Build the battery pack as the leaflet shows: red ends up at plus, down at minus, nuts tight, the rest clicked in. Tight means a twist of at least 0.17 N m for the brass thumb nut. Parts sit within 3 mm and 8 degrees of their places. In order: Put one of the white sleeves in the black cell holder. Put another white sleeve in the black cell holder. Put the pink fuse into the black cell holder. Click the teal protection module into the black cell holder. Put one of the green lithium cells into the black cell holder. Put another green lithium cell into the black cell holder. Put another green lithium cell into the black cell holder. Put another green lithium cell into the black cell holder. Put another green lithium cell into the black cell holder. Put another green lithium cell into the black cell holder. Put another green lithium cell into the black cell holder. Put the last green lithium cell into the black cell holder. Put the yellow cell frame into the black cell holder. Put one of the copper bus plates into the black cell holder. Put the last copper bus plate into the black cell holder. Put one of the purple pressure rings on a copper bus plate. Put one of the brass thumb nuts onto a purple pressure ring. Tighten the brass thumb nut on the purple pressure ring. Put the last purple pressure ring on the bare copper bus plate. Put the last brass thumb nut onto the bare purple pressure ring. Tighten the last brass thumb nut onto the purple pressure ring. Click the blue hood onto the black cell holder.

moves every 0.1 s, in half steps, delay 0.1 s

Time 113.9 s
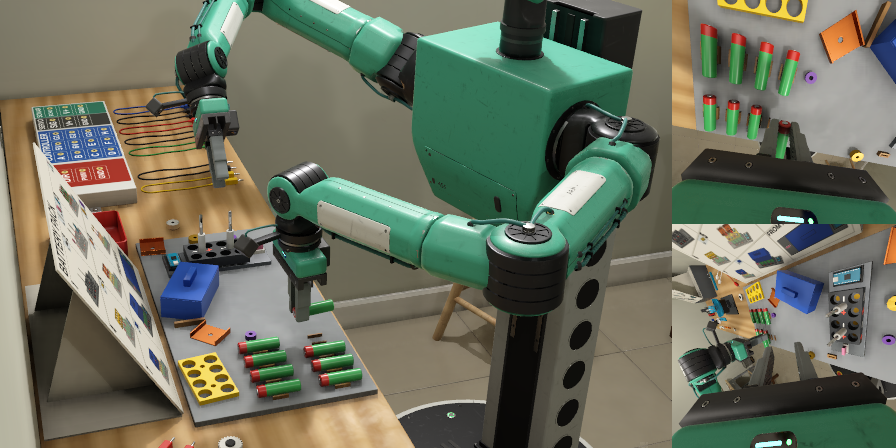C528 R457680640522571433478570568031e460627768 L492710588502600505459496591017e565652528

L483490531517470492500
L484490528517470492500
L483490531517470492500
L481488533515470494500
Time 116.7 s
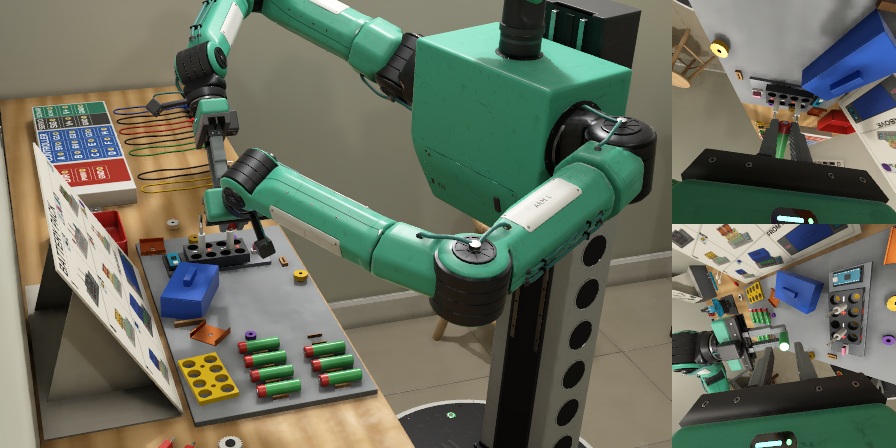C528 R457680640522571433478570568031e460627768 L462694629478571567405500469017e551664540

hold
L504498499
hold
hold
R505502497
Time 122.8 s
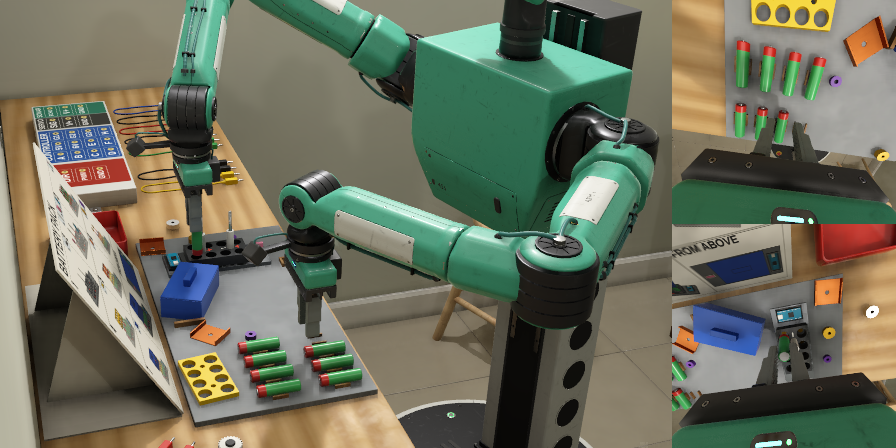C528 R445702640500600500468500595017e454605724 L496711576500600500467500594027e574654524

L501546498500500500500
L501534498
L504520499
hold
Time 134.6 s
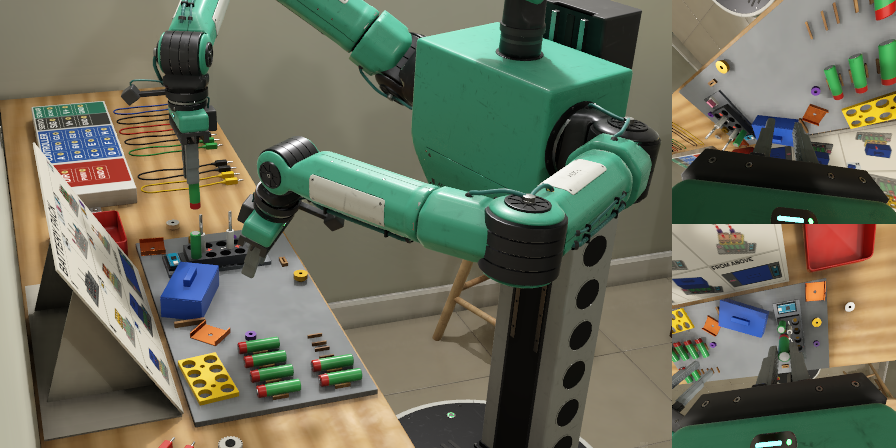C528 R444680644501600498468503595017e459599733 L474697598475593525467516407027e564643530

R497544521 L516510472492470485500
R500554508 L516510474492470483500
R502556500 L516510472492470483500
R505552497 L516510472492470483500
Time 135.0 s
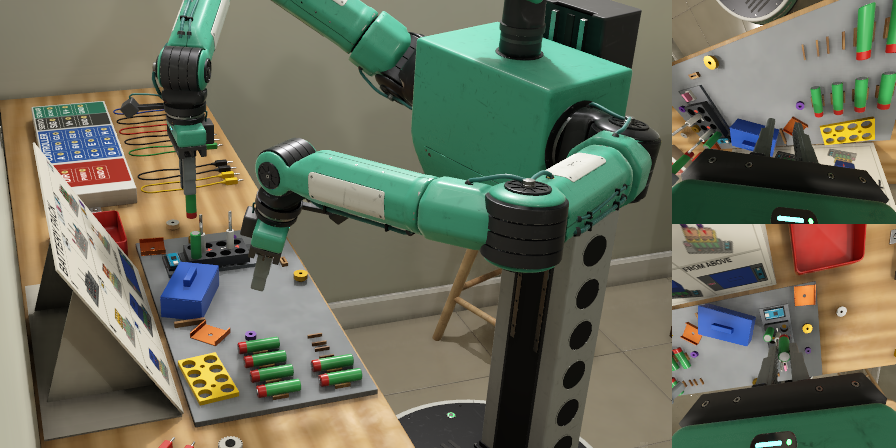C528 R442689648500600500468500595017e457602734 L477699592481597515491513401027e564638531

R504542499500500500500 L518510473492470485500
R502534501 L519508475491470486500
R500522500 L517512477491472486500
R500516502 L515516478492474485500
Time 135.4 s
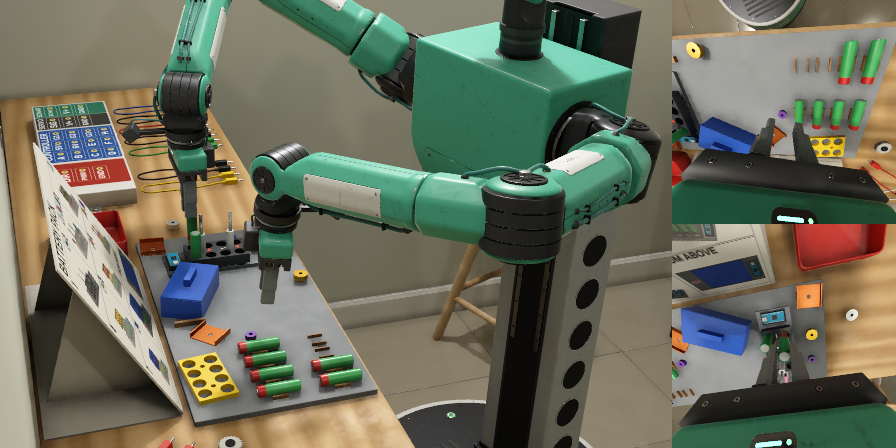C528 R442699648500600500468500595017e455605732 L480702586490599506515507401027e563636532

L516528480495478487500
R502500500 L513538485496482491500
L510546491
L505552497
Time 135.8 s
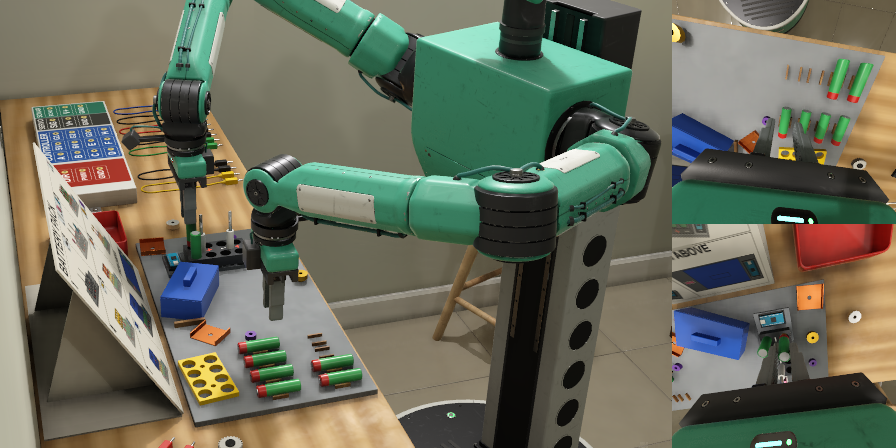C528 R442702648500600500468500595017e454606731 L483708582499600501531501405027e561637532

L504552499500500500500
L504546499
L502532501
L500520502e493506504
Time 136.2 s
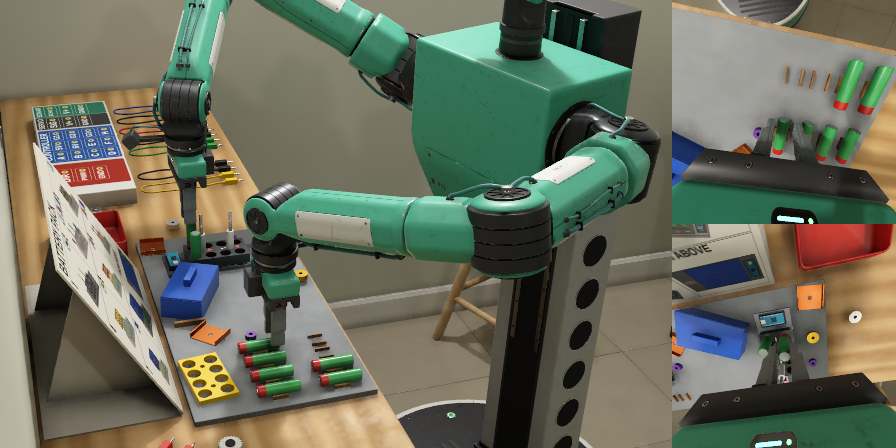C528 R441702648500600500468500595017e454606731 L483719581500600500533500405027e560642532

L500508502
hold
hold
L502498500
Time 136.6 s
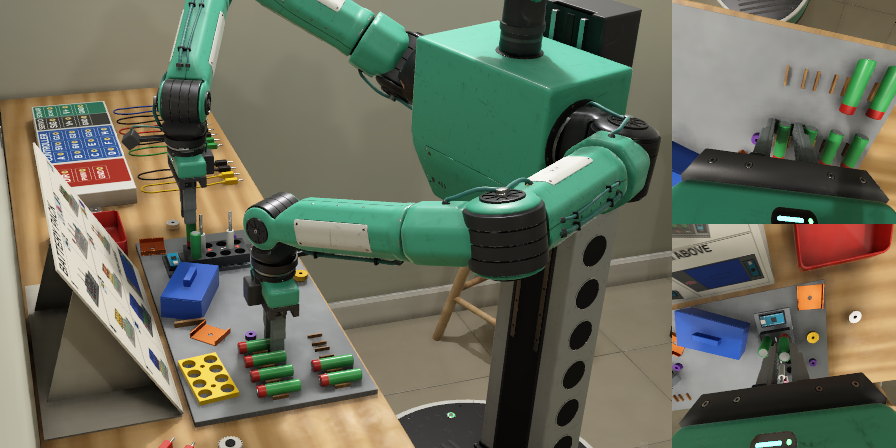C528 R442702648500600500468500595017e454606731 L483722582500600500532500405027e559643533

hold
R504498501
R505500503
hold
R502502500
R502502500
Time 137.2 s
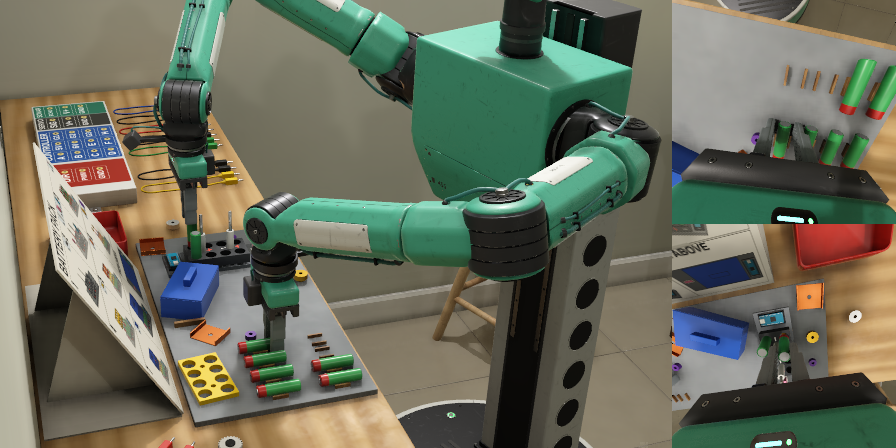C528 R442702648500600500468500595017e454606731 L483722582500600500532500405027e559643533

R502502500
R502504500
R502506501
R502506501
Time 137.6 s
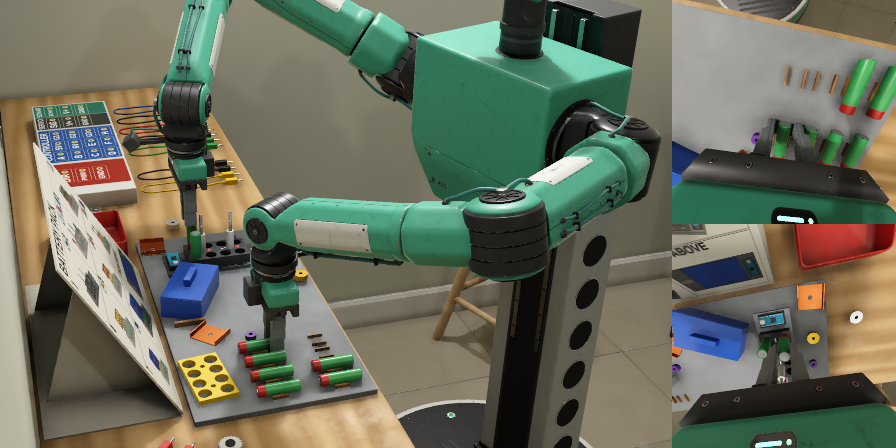C528 R442703648500600500468500595017e454606730 L483722582500600500532500405027e559643533

R502508501e495514497
R504508499
R504506499
R502504500
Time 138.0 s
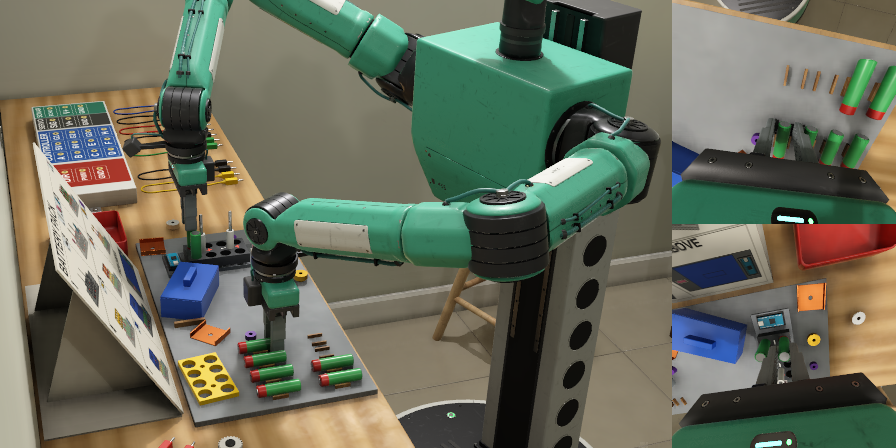C528 R442706648500600500468500595017e453608731 L483722582500600500532500405027e559643533

R502504501
R502502501
R504502501
R504504499
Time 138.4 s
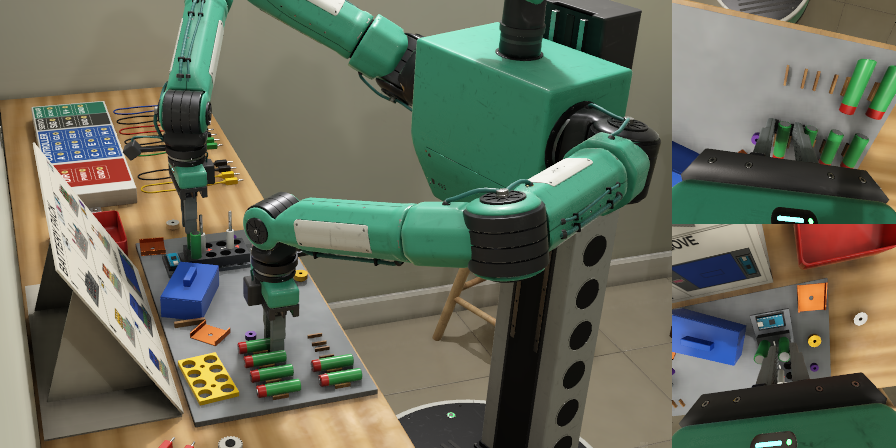C528 R442707648500600500468500595017e453608730 L483722582500600500532500405027e559643533

hold
R502500500
hold
hold
R502498500500500500514 L502498500500500500497
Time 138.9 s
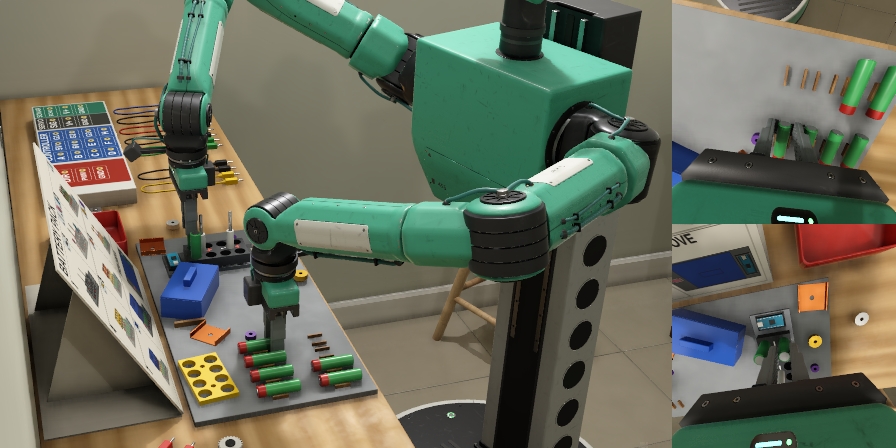C528 R442707648500600500468500595017e453608730 L483722582500600500532500405027e559643533

R502496500500500500506 L502498500500500500473
hold
L502498500
hold
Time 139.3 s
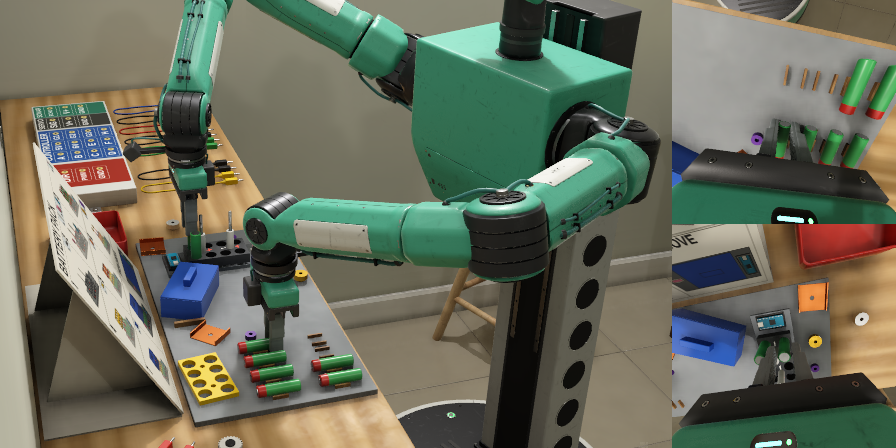C528 R442707648500600500468500595023e453608730 L483722581500600500532500405017e559643533

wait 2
R502492501 L504492499
R502488501 L504482499
R502482501 L502466500
R502476500 L500454502500502502500
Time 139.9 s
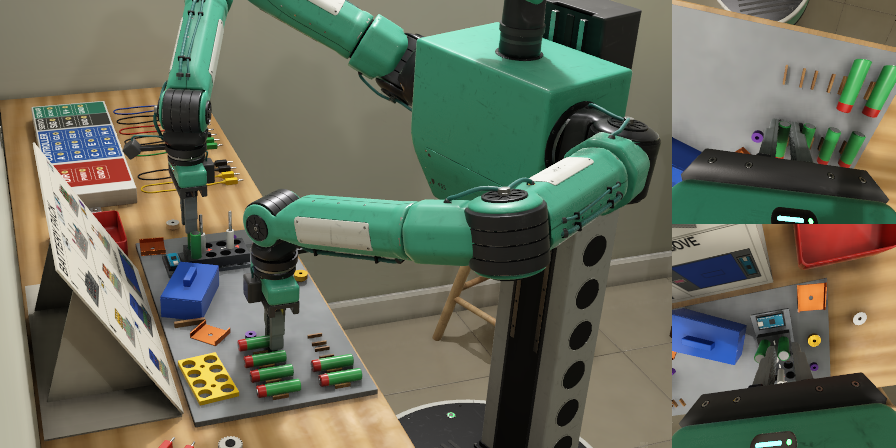C528 R442706648500600500468500595023e453608730 L483719581500600500532500405017e560643533

R504468499 L496450511503510505500
R504464501 L492456520504518509500
R504460501 L487468526505524513500
R504458499498500500500 L484480530508528517500
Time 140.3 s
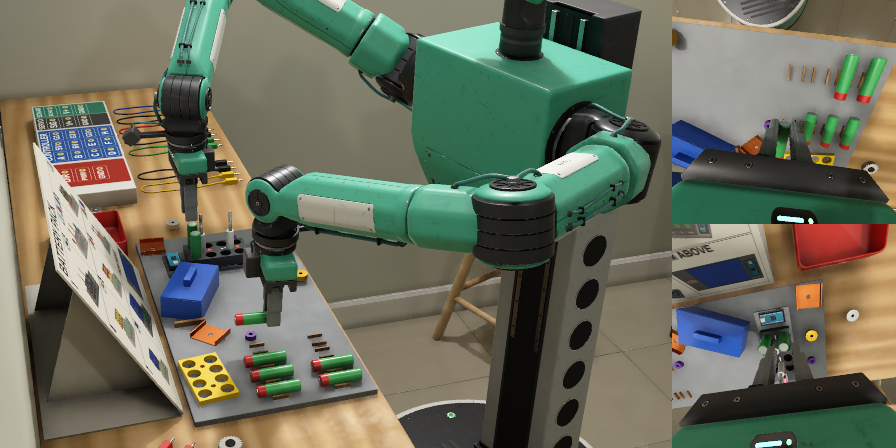C528 R442699648500600500468500595023e454606732 L481710584495600503524504403017e561639532

R507460496494500499500 L485488532508530517500
R511466493491500496504 L485488532508532517500
R515474494487500495500 L485488534508532517500
R515478494482500494500 L485488534508530517500
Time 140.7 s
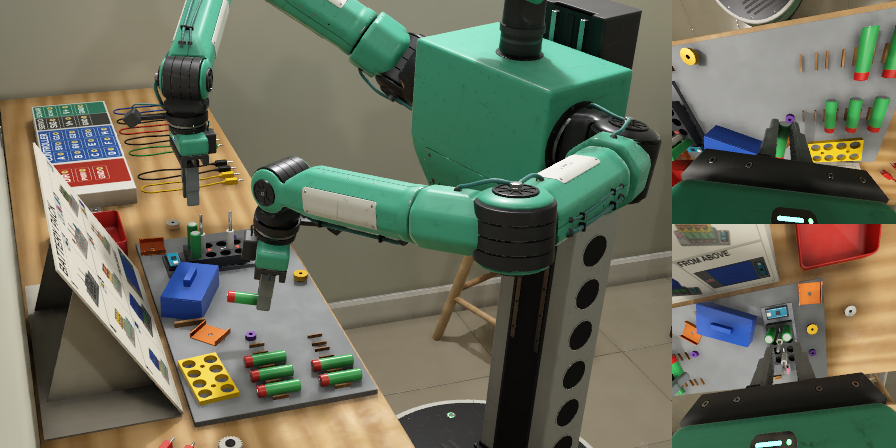C528 R443692647502600495468505595027e456604736 L478707591485598511500511401017e561640532

R519480494480500494500 L485488534508530517500
R519484494480502492500 L485488534508530517500
R521488493478502493500 L485486534510530516500e496512501
R521490491478500493500 L485486534510530516500e496514501
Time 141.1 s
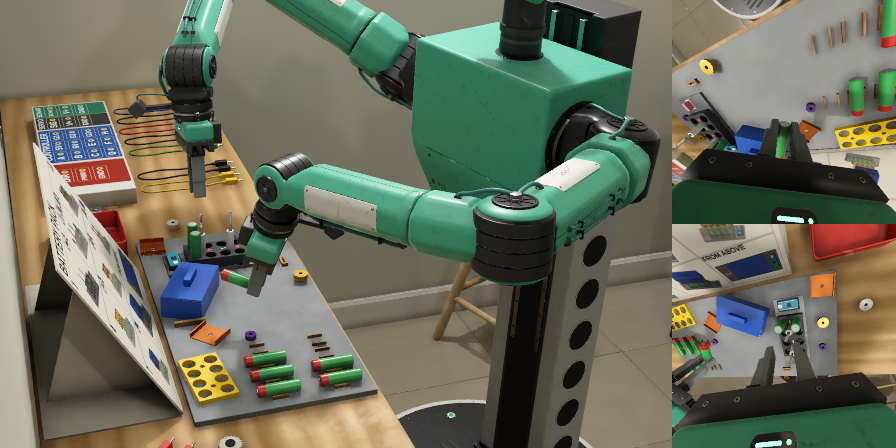C528 R447688646506598480469521593027e457607744 L474705598477595520476515404017e561644531

R523488493478500493500 L485488534508530517500
R523488493478500493500 L487490534508530517500
R523486493478500493500 L487486534508530517500
R521486493478500493504 L487486534508530517500
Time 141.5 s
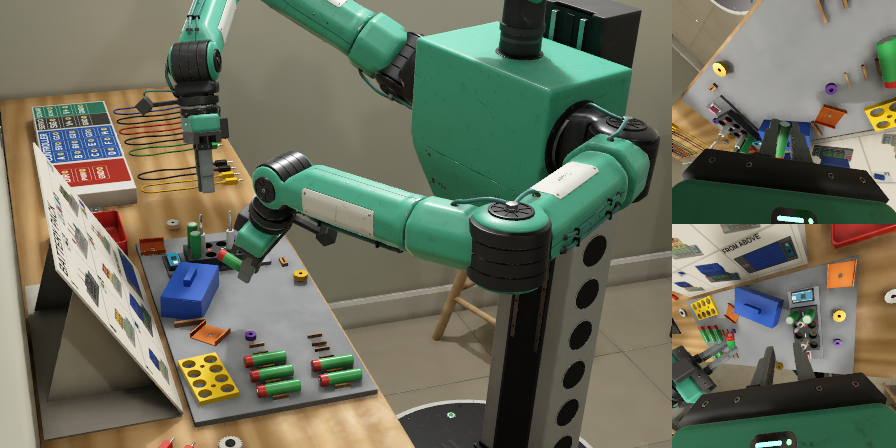C528 R451686644511593465471537588027e458612752 L471703606472591532454516413017e560647532

R521486491478500493500 L489486533508530517500
R522486491478500493500 L490486535508530517500
R521486491480500492500 L490484535508530515500
R519486494480500492500 L489482533508530515500
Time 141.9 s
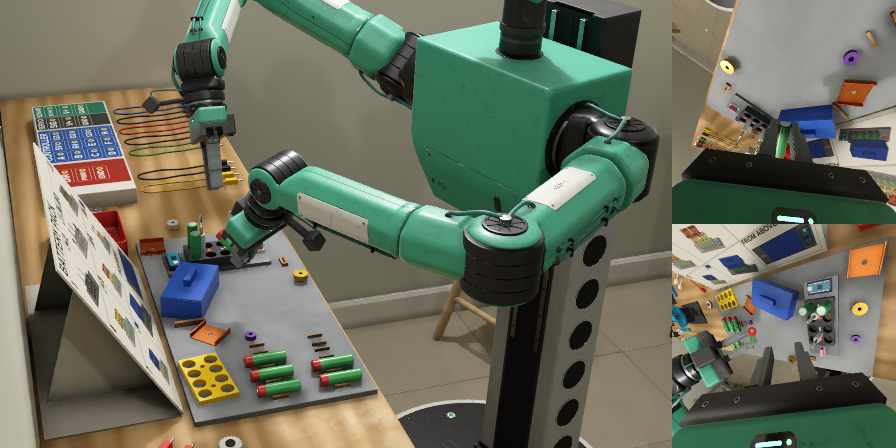C528 R455684642516585450473553581031e458618760 L468700613470585543434514427017e558652533

R517486494480500492500 L489484531508530517500
R517488494482500494503 L491486533510530516500
R515490494485500495500 L492488535510530516500
R511490495487500497496 L491488533508528517500
